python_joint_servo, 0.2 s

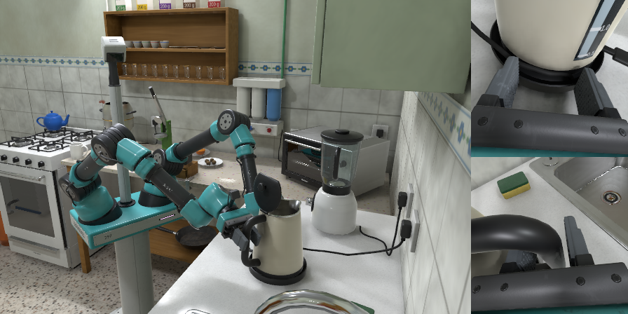R joints -15 56 80 -135 37 -55, 892 -11 147, 94 -8 -32, -6 -100 5, 36. L joints 5 49 98 -63 -40 -163, 818 177 35, 70 -65 -28, -68 -73 0, 70. Camera 1522 -588 667, -73 61 -31, 64 77 1
right.servo_j([-0.261, 0.969, 1.398, -2.360, 0.639, -0.957])
right.gripper.move(0.036)
left.servo_j([0.084, 0.859, 1.706, -1.108, -0.691, -2.843])
left.gripper.move(0.070)

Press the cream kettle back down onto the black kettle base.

right.gripper.move(0.000)
left.servo_j([0.083, 0.863, 1.703, -1.105, -0.689, -2.846])
